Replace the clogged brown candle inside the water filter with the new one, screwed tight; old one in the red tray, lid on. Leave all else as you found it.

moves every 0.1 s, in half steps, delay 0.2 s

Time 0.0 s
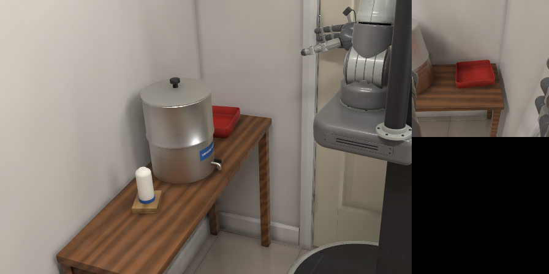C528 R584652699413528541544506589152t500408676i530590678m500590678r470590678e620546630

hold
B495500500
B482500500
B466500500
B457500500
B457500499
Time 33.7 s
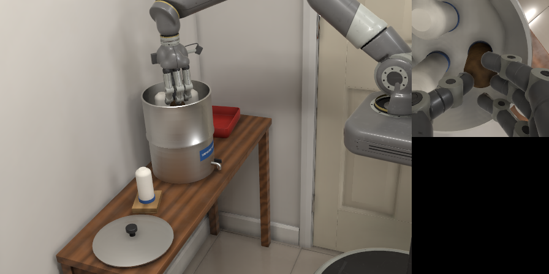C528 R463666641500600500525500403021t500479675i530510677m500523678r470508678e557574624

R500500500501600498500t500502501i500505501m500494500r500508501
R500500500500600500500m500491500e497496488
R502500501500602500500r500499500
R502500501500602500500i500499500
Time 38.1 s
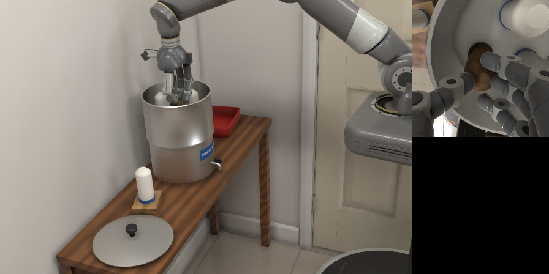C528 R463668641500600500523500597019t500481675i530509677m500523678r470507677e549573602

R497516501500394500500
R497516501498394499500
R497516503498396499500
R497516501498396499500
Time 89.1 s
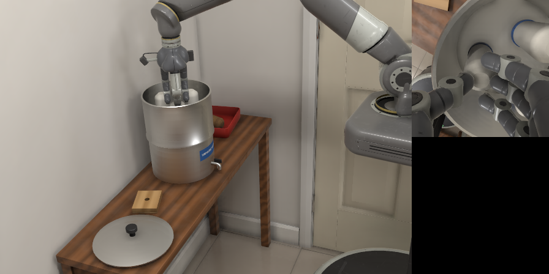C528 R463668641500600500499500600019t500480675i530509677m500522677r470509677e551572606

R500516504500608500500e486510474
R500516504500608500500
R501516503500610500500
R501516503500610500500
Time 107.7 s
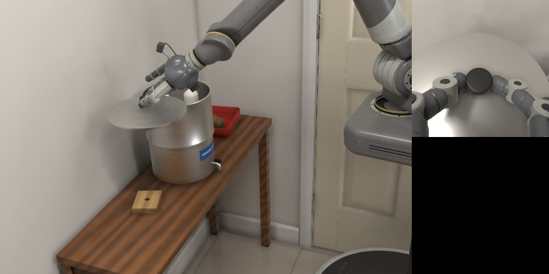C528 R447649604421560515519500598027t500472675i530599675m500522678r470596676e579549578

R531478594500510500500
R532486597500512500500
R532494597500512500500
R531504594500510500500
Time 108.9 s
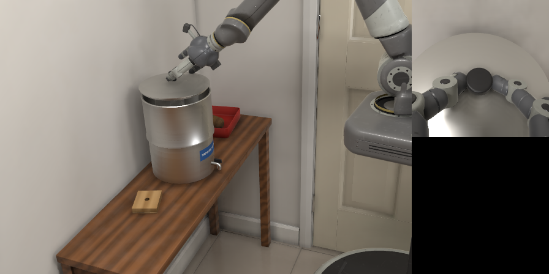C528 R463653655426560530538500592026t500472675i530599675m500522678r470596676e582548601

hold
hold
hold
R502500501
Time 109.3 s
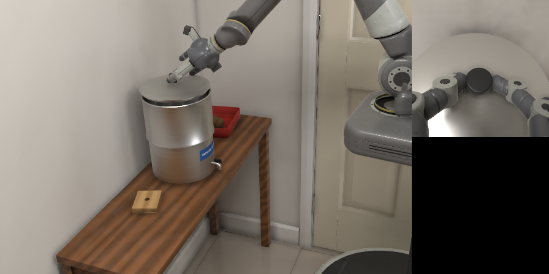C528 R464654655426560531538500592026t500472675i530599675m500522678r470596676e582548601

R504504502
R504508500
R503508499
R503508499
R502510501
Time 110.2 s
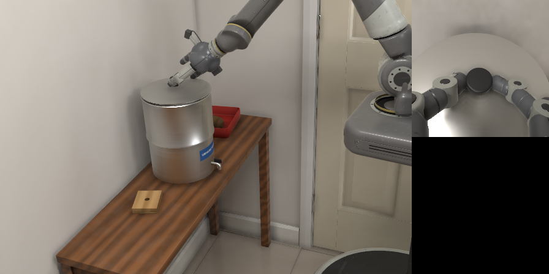C528 R464658655426560531538500592026t500472675i530599675m500522678r470596676e580549601

R503510499
R503512499
R503514499
R500498500500500500500
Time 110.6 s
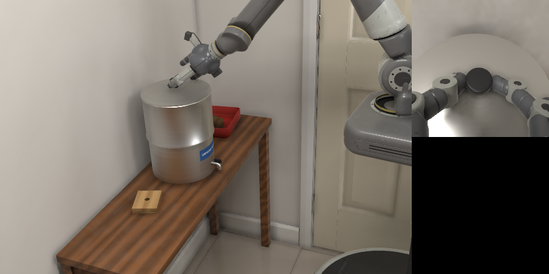C528 R464659656426560531538499592027t500472675i530599675m500522678r470596675e579550600

hold
R500500500497500501500
hold
hold
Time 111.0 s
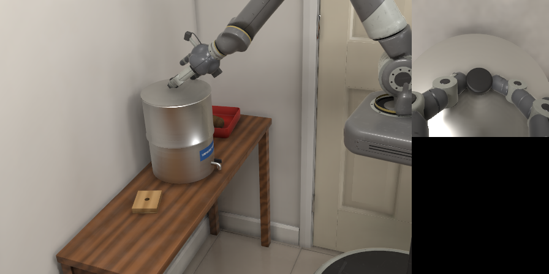C528 R464659656426560532538498592026t500472675i530599675m500522678r470596676e578550600

hold
Rt500514495m500477491
Rt500502499m500496499r500499500
Rt500499500m500501500r500501500
Rt500498500m500502500r500501500
Rt500497500m500503500r500500501
Rt500494500i500505497m500508500r500505498
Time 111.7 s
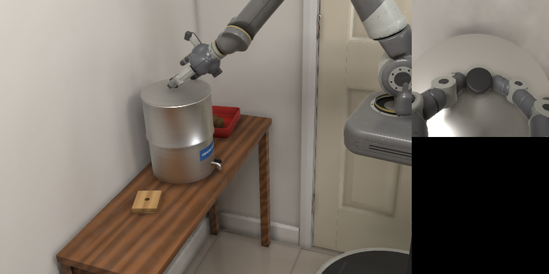C528 R464659656426560531538499592031t500470675i530599675m500524678r470597675e579550600

Rt500488500i500514491m500514500r500509495
Rt500492500i500515490m500511500r500522485
Ri500516489r500522484
Ri500513490r500515489
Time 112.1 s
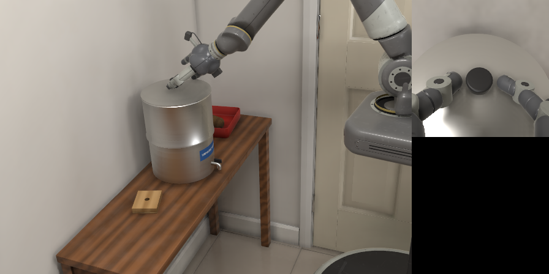C528 R464659656426560531538500592049t500463676i530608670m500534678r470603672e579550601

R505494498t500494500m500505500r500507495
R517478492i500505496m500505500r500504497
R530458488t500494500m500506500
R541440484t500489500m500511500
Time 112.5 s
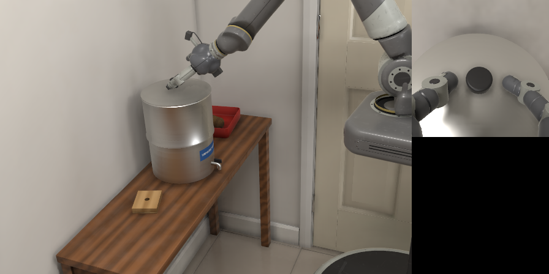C528 R465658655426560531538500592059t500458676i530622659m500540678r470623658e579549601

R544430481t500494500m500506500
R546426482t500488500m500511500
R539436483t500495500m500505500
R527458490t500488500m500511500
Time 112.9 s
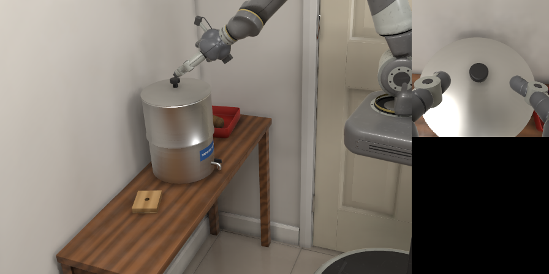C528 R474644651426559531538500592076t500449676i530624657m500549678r470624657e593543597

R514476493t500487500m500512500
R509482495
R510480493
R509486495
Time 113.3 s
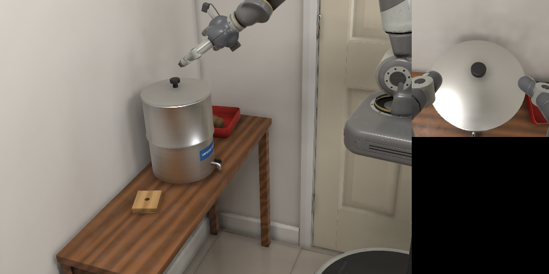C528 R479636649426560531539500592102t500437676i530624657m500562679r470624657e605540594

R503494497
hold
hold
R500500500
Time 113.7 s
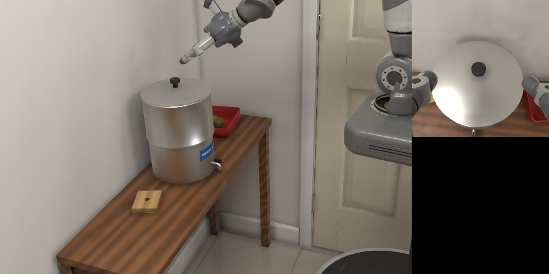C528 R481633648426560531539499592109t500433676i530624657m500565678r470624657e609540593

hold
hold
hold
hold
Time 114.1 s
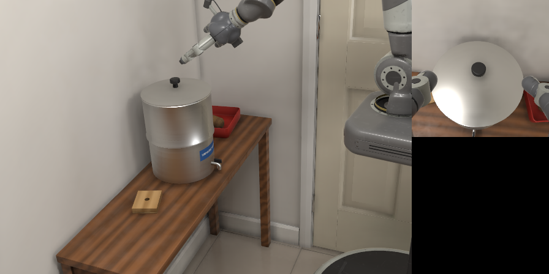C528 R481633649426560531539500592109t500433676i530624657m500565678r470624657e609540593

hold
hold
hold
hold
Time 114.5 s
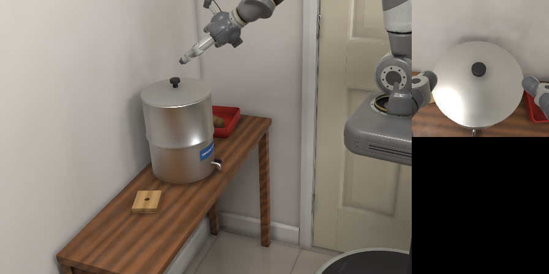C528 R481633648426560531539500592109t500433676i530624657m500565678r470624657e609540593

hold
hold
hold
hold
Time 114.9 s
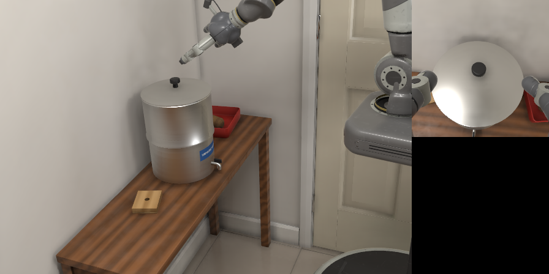C528 R481633648426560531539500592109t500433676i530624657m500565678r470624657e609540593

done
